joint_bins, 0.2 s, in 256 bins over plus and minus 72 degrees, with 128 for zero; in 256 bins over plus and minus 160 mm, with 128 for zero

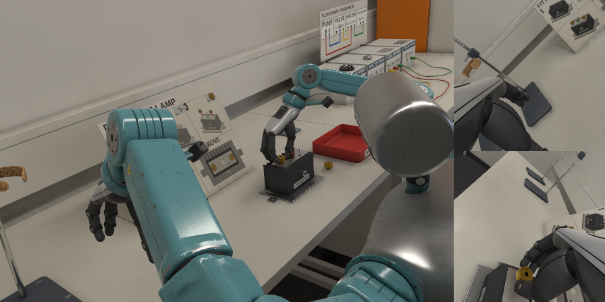R joints 129 49 -89 89 121 -74 -26, 568 -189 110, 0 0 -100, 37 93 0, 20, tips 15 29 124, 24 64 125, 7 64 125. L joints 38 120 18 106 117 -82 23, 429 398 232, 0 0 -100, -100 0 0, 96, tips 15 12 123, 21 -106 124, 4 -106 125. Torso joints 139. Base. Camera -86 704 603, 64 -67 -39, -75 -65 -10

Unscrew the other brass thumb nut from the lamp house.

138 132 120 146 104 136 183 60 128 127 128 128 130 128 128 129 128 128 128 128 128 128 128 128 255 128 128 128 128 128 128 128 128 128 128 128 128 128
